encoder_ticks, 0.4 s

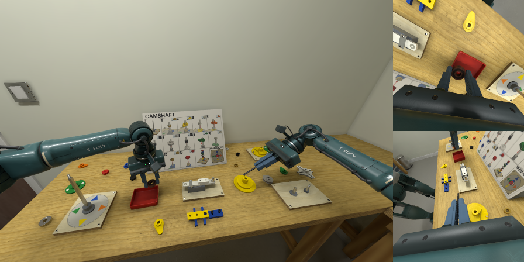R joints 65 54 -58 74 -53 88 -80, 500 -242 964, -12 81 -58, 99 14 -1, 4. L joints 89 40 -90 99 -91 90 -96, 472 163 916, 0 0 -100, -41 91 0, 31. Torso joints 354. Base. Camera 121 -1 1311, 89 -1 -46, -1 -100 0
2784,2664,1391,2894,1447,3052,1136,4,3061,2498,1027,3173,1015,3071,954,31,354,0,0,2048

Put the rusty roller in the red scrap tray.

2784,2664,1391,2894,1447,3052,1136,0,3035,2547,1014,3189,991,3045,797,26,354,0,0,2048
